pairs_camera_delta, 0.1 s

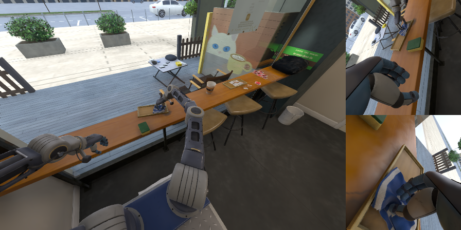R -109 -57 1011, -3 67 74, -100 2 -5, 19, tips 12 24 105, 17 55 105, 4 55 106, -11 55 102. L -344 162 562, 0 70 72, -23 70 -68, 28, tips 12 -19 104, 18 -60 105, 3 -59 105, -10 -60 102. Head -28 46. Camera 713, 0 -70 -72

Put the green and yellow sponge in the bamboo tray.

R: position x=+0 y=-2 z=-2 thumb thumb_x=+0 thumb_y=+0 thumb_z=+0 index index_x=+0 index_y=+1 index_z=+0 middle middle_x=+0 middle_y=+0 middle_z=+0 ring ring_x=+0 ring_y=+0 ring_z=+0 | L: position x=+0 y=+0 z=+0 rotation rx=-0.1 ry=+0.0 rz=+0.1 grip=+1 thumb thumb_x=+0 thumb_y=+0 thumb_z=+0 middle middle_x=+0 middle_y=-1 middle_z=+0
